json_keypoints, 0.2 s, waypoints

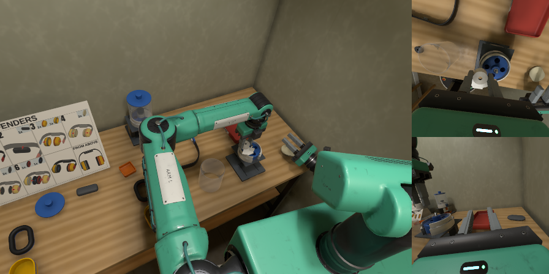R 570 -334 142, 88 44 18, 45 -89 0, 33. L 554 -112 186, -1 1 -100, 21 -98 -1, 33. Base. Camera 10 311 995, 58 -26 -77, -29 -95 10
{"right": {"points": [464.5, -387.2, 120.2, 557.9, -310.1, 141.6, 581.8, -357.4, 141.7]}, "left": {"points": [555.2, -113.0, 306.4, 559.7, -138.0, 186.1, 548.5, -85.8, 186.7]}, "base": [0.0, 0.0, 0.000]}

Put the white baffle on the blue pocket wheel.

{"right": {"points": [464.7, -387.5, 120.2, 557.8, -310.1, 141.6, 581.9, -357.3, 141.8]}, "left": {"points": [563.5, -147.7, 299.5, 569.6, -171.2, 179.4, 557.4, -123.4, 179.5]}}
